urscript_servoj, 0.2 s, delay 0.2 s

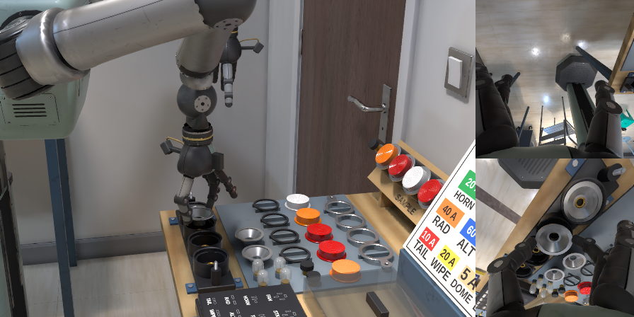R joints 114 23 -123 134 -59 0 144, 354 -109 71, 0 0 -100, 63 77 0, 54, tips 0 -38 145, 23 94 136, 0 34 146, -23 94 136. L joints 137 55 -133 121 -76 20 -121, 447 318 194, 0 0 -100, 0 -100 0, 126, tips 0 76 145, 23 -100 131, 0 -74 147, -23 -100 131. Torso joints 754. Base. Camera 305 -1281 646, 10 92 -37, 99 -11 1
servoj([1.9822, 0.4097, -2.1499, 2.3442, -1.0248, -0.0005, 2.5101]) # right
rq_move(145) # right
set_thumb([0.000, -0.038, 0.145]) # right
set_index([0.023, 0.094, 0.136]) # right
set_middle([0.000, 0.034, 0.146]) # right
set_ring([-0.023, 0.094, 0.136]) # right
servoj([2.3881, 0.9641, -2.3140, 2.1132, -1.3197, 0.3513, -2.1158]) # left
rq_move(0) # left
set_thumb([0.000, 0.076, 0.145]) # left
set_index([0.023, -0.100, 0.131]) # left
set_middle([0.000, -0.074, 0.147]) # left
set_ring([-0.023, -0.100, 0.131]) # left
set_torso([0.754])
set_base([0.000, 0.000, 0.0000])

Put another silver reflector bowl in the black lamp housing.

servoj([1.9560, 0.3990, -2.1621, 2.3298, -1.0193, -0.0253, 2.5030]) # right
rq_move(175) # right
set_thumb([0.000, -0.036, 0.144]) # right
set_index([0.023, 0.094, 0.137]) # right
set_middle([0.000, 0.030, 0.146]) # right
set_ring([-0.023, 0.094, 0.137]) # right
servoj([2.3881, 0.9648, -2.3143, 2.1147, -1.3194, 0.3502, -2.1150]) # left
set_index([0.023, -0.103, 0.128]) # left
set_ring([-0.023, -0.103, 0.128]) # left
